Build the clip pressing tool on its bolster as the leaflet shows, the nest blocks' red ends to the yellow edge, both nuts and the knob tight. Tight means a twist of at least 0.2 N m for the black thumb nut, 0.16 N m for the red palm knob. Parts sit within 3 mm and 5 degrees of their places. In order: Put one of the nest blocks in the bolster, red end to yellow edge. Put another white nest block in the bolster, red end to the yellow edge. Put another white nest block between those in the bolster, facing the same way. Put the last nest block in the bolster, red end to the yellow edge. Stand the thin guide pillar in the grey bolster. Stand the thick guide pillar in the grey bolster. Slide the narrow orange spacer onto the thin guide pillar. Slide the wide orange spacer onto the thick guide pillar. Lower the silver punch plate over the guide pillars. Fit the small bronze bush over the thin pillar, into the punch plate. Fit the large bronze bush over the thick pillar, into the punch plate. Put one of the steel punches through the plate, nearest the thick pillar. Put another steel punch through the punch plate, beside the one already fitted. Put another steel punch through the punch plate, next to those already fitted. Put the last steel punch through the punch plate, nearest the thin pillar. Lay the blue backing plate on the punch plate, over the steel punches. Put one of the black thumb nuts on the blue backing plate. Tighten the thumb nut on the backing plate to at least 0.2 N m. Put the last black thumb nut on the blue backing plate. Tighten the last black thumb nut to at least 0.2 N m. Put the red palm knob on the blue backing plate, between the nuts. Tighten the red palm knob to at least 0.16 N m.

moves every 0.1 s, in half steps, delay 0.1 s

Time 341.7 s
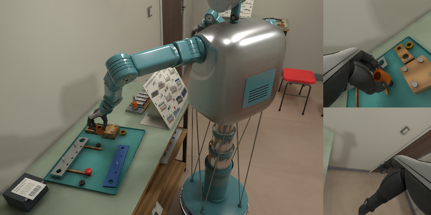C534 R555637651500600500450500586096t515488623i521606624m504606625e621636616 L416690500500600500599500486029t515475624i524433625m506431625e463588451

L547476609502546499500t501490498i499504499m500506498
L547476609502546499500
L548474611502546499500
L549474612502546499500
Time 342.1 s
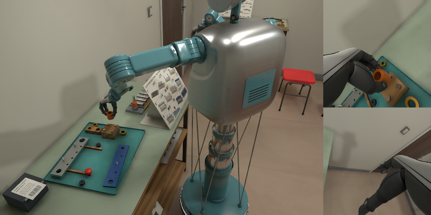C534 R555637651500600500450500586096t515488623i521606624m504606625e621636616 L427685523500600500588500453029t515476624i524432625m506431625e460591455

L548474614502548499500
L550480614502548499500
L550486614501548502500
L550492614501548502500
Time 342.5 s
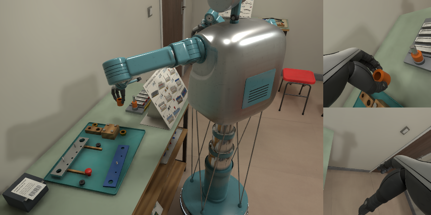C534 R555637651500600500450500586096t515488623i521606624m504606625e621636616 L437679548501600500567500426029t515476624i524432625m506431625e455597464

L550494614502548499500
L550494614502548499500e483526586
L551494611501546502500t500488498i499505499m500507498e486518594
L551494611501546502500t500486497i499506499m500508498
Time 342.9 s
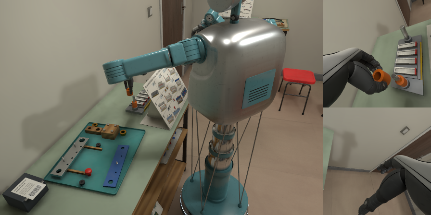C534 R555637651500600500450500586096t515488623i521606624m504606625e621636616 L448678572501600500536500407029t515476624i524433625m506431625e451604481

L550496610501548502500t500487497i499505499m500507498
L550494610503548500500t500488498
L551494611503548500500t501487497
L551496611501548502500t501485496i499506498m500508497
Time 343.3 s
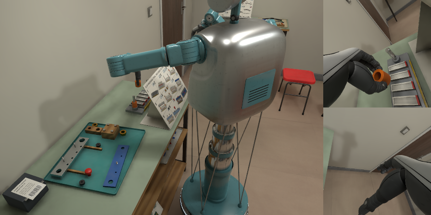C534 R555637651500600500450500586096t515488623i521606624m504606625e621636616 L459677596501600501502501400029t515476624i524433625m507431626e451607503

L549500605501544502500t501484496m500509497
L539500585501536502500
L527498562502526499500t501485496
L513498532
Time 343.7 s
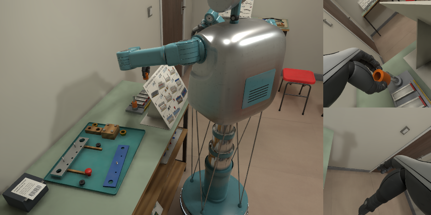C534 R555637651500600500450500587096t515488623i521606624m504606625e621636616 L470677618501600501471501404029t515475624i524433625m507431626e458611526

L504500509501504502500
Lt501487497i499505499m499508497
Lt501490498i499504499m499506498
L497502500
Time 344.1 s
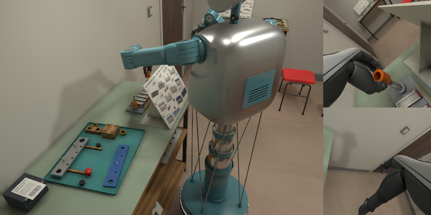C534 R555637651499600500450500586096t515488623i521606624m504606625e621636616 L471676622501600501465501406029t515475624i524433625m506431626e460612530

L497512500
L498522501i500504499
L498526501501500502500
L500524500
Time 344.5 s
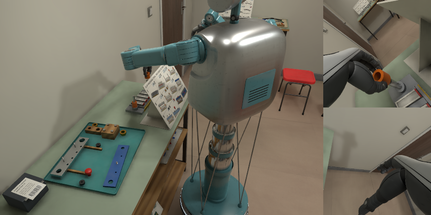C534 R555637651499600500450500586096t515488623i521606624m504606625e621636616 L471679622501600501465501406029t515476624i523432625m506431626e461613531

L500522500
L500518500
L500510500
hold
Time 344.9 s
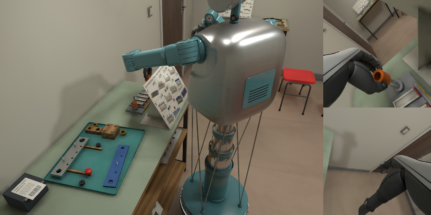C534 R555637651499600500450500586096t515488623i521606624m504606625e621636616 L471684622500600502465502406029t515476624i524432625m506431626e462616531

hold
L500518500
L503536500
L504548499498500501500
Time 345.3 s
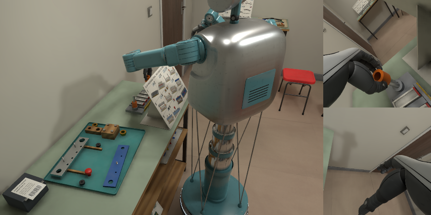C534 R555637651499600500450500586096t515488623i521606624m504606625e621636616 L471685622500600502465502406029t515476624i524432625m506431626e463617531

L503548500e517518513
L500548500
L497546500
L497540500
